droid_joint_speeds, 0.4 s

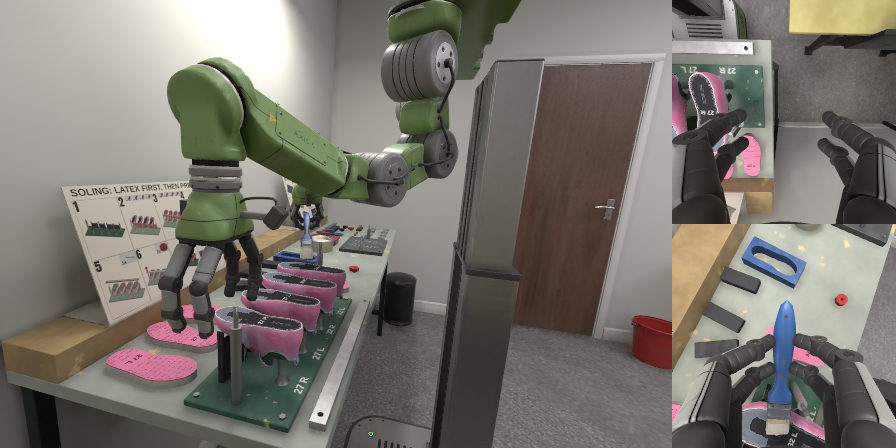R joints -39 -35 91 48 33 -150 -114, 400 -76 1031, 13 -45 -88, -91 -41 7, 17, tips 18 -16 146, 18 17 146, -18 12 146, -18 -18 145. L joints 58 -19 78 54 61 -149 -86, 298 540 1034, 0 0 -100, 0 100 0, 84, tips 18 50 146, 18 -50 146, -18 -51 146, -18 50 146. Torso joints 827. Base. Camera 64 866 1219, 24 -95 -18, -97 -25 5

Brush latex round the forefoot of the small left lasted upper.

[-0.02, 0.15, 0.01, -0.10, 0.11, -0.14, 0.11, 0.98, 0.000, 0.000, 0.000, 0.000, 0.000, 0.000, 0.000, 0.000, 0.000, 0.000, 0.000, 0.000, 0.00, 0.00, -0.01, 0.00, 0.00, 0.00, 0.00, 0.34, 0.000, 0.000, 0.000, 0.000, 0.000, 0.000, 0.000, 0.000, 0.000, 0.000, 0.000, 0.000, 0.001, 0.000, 0.000, 0.000]
